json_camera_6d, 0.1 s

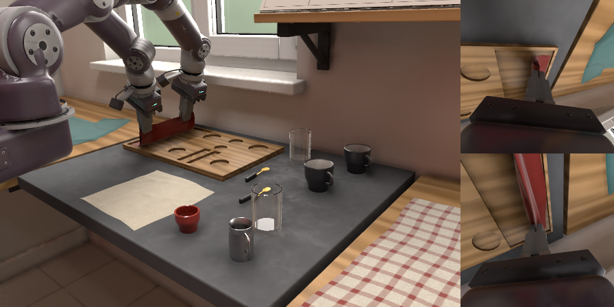R -134 -113 1190, -19 77 61, -71 -54 46, 2. L -230 -72 1089, -9 70 71, -71 -55 45, 2. Base. Camera 1161, -4 -94 -34
{"right": {"position": [-0.134, -0.113, 1.190], "rotation": [-0.681, 0.345, -0.645, -0.706, -0.543, 0.455], "gripper": 0.002}, "left": {"position": [-0.230, -0.072, 1.089], "rotation": [-0.703, 0.462, -0.541, -0.706, -0.545, 0.452], "gripper": 0.002}, "base": [0.000, 0.000, 0.000]}

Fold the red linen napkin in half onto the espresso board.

{"right": {"position": [-0.126, -0.100, 1.187], "rotation": [-0.681, 0.352, -0.642, -0.706, -0.549, 0.448], "gripper": 0.000}, "left": {"position": [-0.222, -0.060, 1.085], "rotation": [-0.705, 0.460, -0.540, -0.703, -0.553, 0.447], "gripper": 0.000}, "base": [0.000, 0.000, 0.000]}
